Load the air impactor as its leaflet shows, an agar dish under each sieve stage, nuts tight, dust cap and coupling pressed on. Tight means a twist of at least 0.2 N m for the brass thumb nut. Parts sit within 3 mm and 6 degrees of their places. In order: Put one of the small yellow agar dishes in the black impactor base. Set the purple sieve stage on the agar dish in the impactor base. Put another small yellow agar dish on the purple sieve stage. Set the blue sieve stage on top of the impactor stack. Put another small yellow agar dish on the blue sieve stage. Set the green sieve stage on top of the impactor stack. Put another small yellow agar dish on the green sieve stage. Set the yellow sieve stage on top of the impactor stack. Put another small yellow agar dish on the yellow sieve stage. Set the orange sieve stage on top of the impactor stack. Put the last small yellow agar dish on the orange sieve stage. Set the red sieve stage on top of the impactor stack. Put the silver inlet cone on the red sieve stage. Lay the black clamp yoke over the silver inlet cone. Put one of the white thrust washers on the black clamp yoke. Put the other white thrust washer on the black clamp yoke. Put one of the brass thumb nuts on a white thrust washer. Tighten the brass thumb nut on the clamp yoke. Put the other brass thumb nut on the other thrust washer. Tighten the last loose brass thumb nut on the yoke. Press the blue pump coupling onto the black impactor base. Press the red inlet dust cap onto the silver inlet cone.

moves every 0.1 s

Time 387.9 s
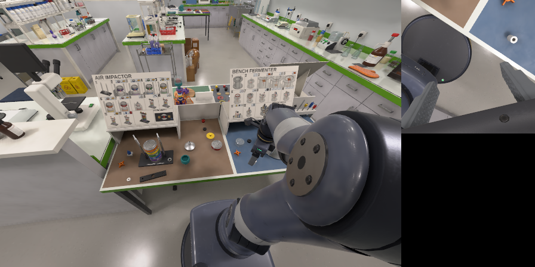C549 R562624329499600501557500582086e533523262 E494549

R547499477
R537498483
R525498489
R514498495
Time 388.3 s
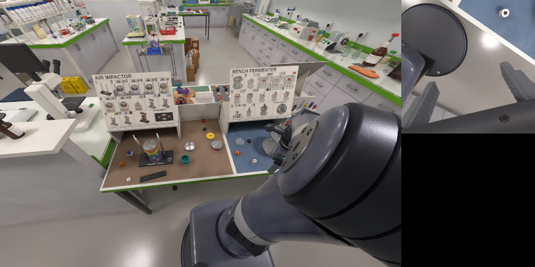C549 R577624321499600500557500582086e532523264 E494549

hold
hold
hold
hold
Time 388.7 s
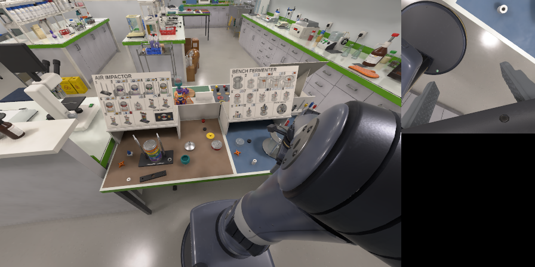C549 R579624321500600500557500582086e532523264 E494549

hold
R499501501
hold
R500501501
hold
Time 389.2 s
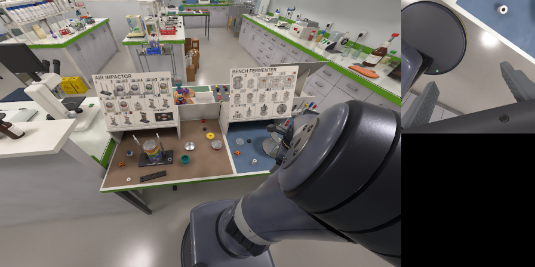C549 R578624321500600500557500582086e533523264 E494549

hold
hold
B500497500
B499493500
B498487500
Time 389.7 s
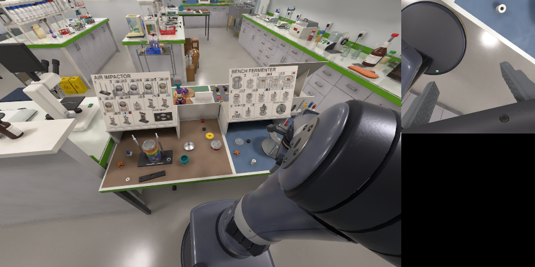C549 R579624321500600500557500582086e532523264 E494549

B498481500
B497475500
B496471500
B496467500
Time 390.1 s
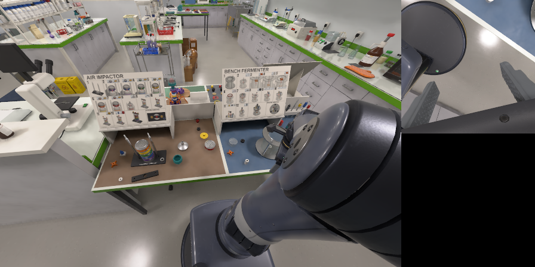C549 R579624321500600500557500582086e533523264 E494549

B496461499
B495456499
B494451500
B493448500
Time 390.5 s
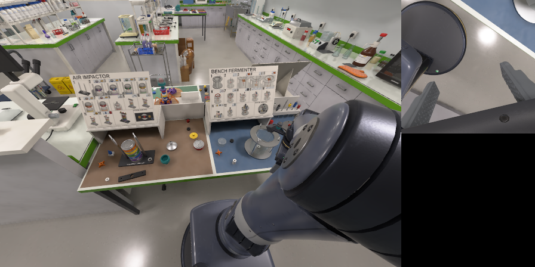C549 R579624321500600500557500582086e530523264 E494549

B493444500
B493441500
B493438499
B492435499
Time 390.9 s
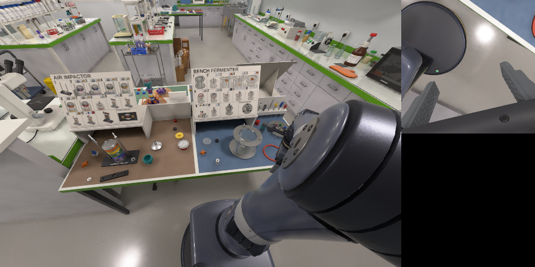C549 R579624321500600500557500582086e529523264 E494549

B492432500
B492431500
B491428499
B491428499
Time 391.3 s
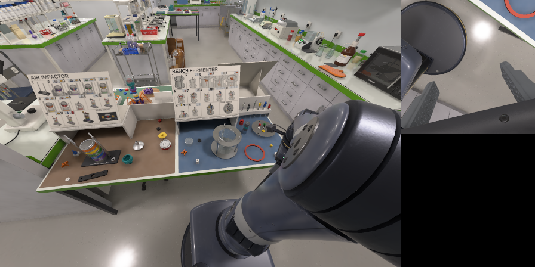C549 R578624321500600500557500582086e533523264 E494549

B491426500
B491425500
B491427499
B491428499
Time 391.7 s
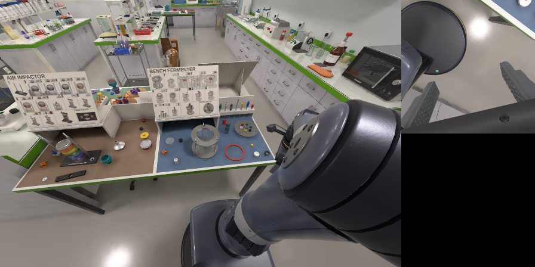C549 R579624321500600500557500582086e529523264 E494549

B491427500
B492428500
B492429499
B492431499
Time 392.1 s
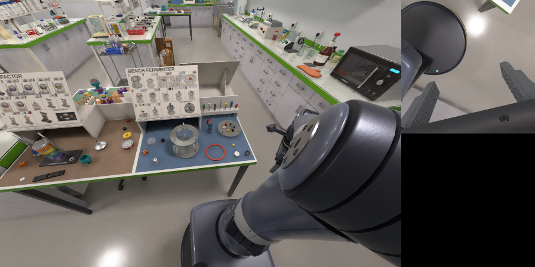C549 R579624321500600500557500582086e529523264 E494549

B492434500
B492438500
B493441500
B493444499
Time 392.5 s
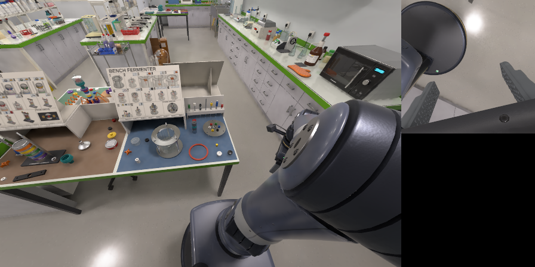C549 R578624321500600500557500582086e529523264 E494549

B494448499
B494452500
B495457500
B495462500
